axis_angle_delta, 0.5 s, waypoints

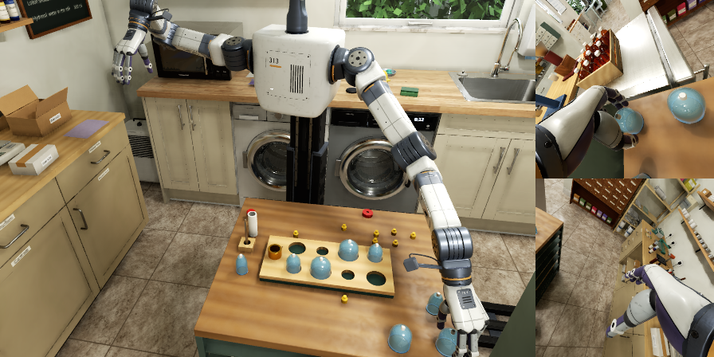R 379 -420 433, 0 0 -100, 100 0 0, 96, tips 15 -12 123, 21 106 124, 4 106 125, -13 107 122, -28 104 102. L 658 619 34, 0 0 -100, -83 -56 0, 59, tips 15 -10 124, 24 -84 126, 6 -84 125, -10 -40 66, -21 -39 60. Base. Camera 1286 469 818, -75 -36 -55, -42 91 -2

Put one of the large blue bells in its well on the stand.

right position: 0.0 0.0 0.0; rotation: -0.25 0.92 -0.31 0.1; thumb: 0.0 0.0 0.0
left position: 0.1 0.0 -0.2; rotation: -0.71 -0.52 -0.47 0.6; gripper: 2.8; thumb: 0.2 -2.8 -0.4; index: -0.1 1.8 -0.2; middle: 0.0 1.7 -0.2; ring: 0.0 0.0 -0.3; little: 0.0 0.0 -0.3
base: 0.0 0.0 0.0
